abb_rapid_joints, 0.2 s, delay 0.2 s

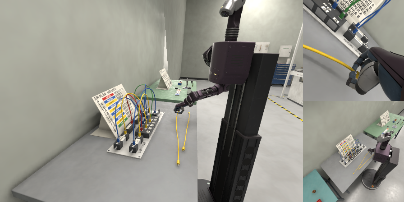R joints -45 20 1 124 -23 -49 53, 233 -280 51, 7 -12 -99, 90 -43 12, 0, tips 15 33 90, 16 48 91, 5 38 53, -8 36 48, -18 35 43. Torso joints 863. Base. Camera 534 862 541, -7 -95 -31, -100 6 2
MoveAbsJ [-45.5,20.0,0.5,124.4,-23.3,-48.9,53.5], vmax, fine, tool0;
g_MoveTo 0.0;
Set_thumb [15.3,32.6,89.7];
Set_index [16.1,47.7,91.1];
Set_middle [5.4,38.0,53.1];
Set_ring [-8.1,35.7,47.5];
Set_little [-18.2,34.7,43.3];
Set_torso [862.6];
Set_base [0.0,0.0,0.0];

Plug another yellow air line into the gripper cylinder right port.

MoveAbsJ [-40.5,25.4,9.8,121.1,-8.0,-41.5,62.3], vmax, fine, tool0;
Set_thumb [16.2,42.4,84.1];
Set_index [17.5,38.1,85.5];
Set_middle [5.4,37.5,53.5];
Set_ring [-8.2,35.4,47.7];
Set_little [-17.7,34.0,44.0];
Set_base [-0.1,-0.1,0.0];
